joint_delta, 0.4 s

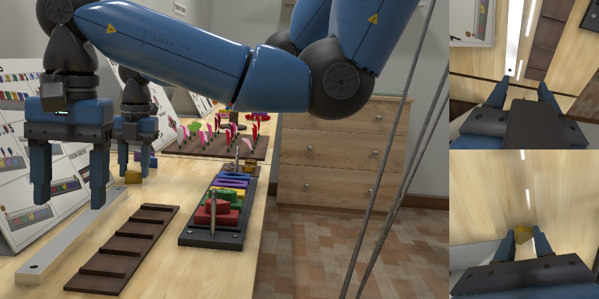R joints 0 25 63 0 -88 -92, 582 -215 747, 0 0 -100, -100 -3 0, 38. L joints 6 15 93 0 -107 -94, 521 263 830, 0 0 -100, -100 -3 0, 62. Torso joints 670. Camera 264 846 1016, 11 -98 -19, -99 -12 5

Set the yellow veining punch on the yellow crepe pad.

R499492541500466501496 L500500501500500500500
